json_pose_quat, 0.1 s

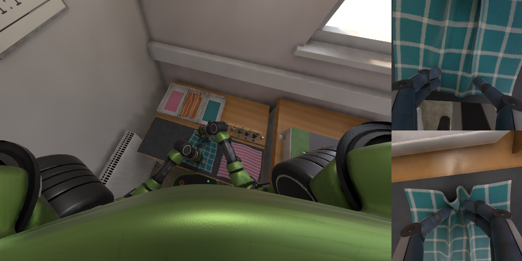R 409 -77 16, 0 -1 -100, -39 -92 1, 22, tips 0 -20 144, 12 19 145, -12 20 145. L 255 -11 17, 0 1 -100, -39 -92 -1, 58, tips 0 39 145, 12 -36 146, -12 -36 147. Base. Head -3 66. Camera 90 -2 877, 41 -2 -91, -5 -100 0
{"right": {"position": [0.409, -0.077, 0.016], "rotation": [0.004, 0.980, -0.199, 0.001], "gripper": 0.022, "thumb": [0.000, -0.020, 0.144], "index": [0.012, 0.019, 0.145], "middle": [-0.012, 0.020, 0.145]}, "left": {"position": [0.255, -0.011, 0.017], "rotation": [0.004, -0.980, 0.199, -0.001], "gripper": 0.058, "thumb": [0.000, 0.039, 0.145], "index": [0.012, -0.036, 0.146], "middle": [-0.012, -0.036, 0.147]}, "base": [0.000, 0.000, 0.000], "head": [-0.054, 1.152]}

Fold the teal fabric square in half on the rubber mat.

{"right": {"position": [0.408, -0.079, 0.014], "rotation": [0.006, 0.980, -0.199, -0.001], "gripper": 0.019, "thumb": [0.000, -0.018, 0.144], "index": [0.012, 0.019, 0.146], "middle": [-0.012, 0.018, 0.146]}, "left": {"position": [0.255, -0.011, 0.015], "gripper": 0.060, "thumb": [0.000, 0.040, 0.145], "index": [0.012, -0.036, 0.147], "middle": [-0.012, -0.037, 0.147]}, "head": [-0.055, 1.150]}
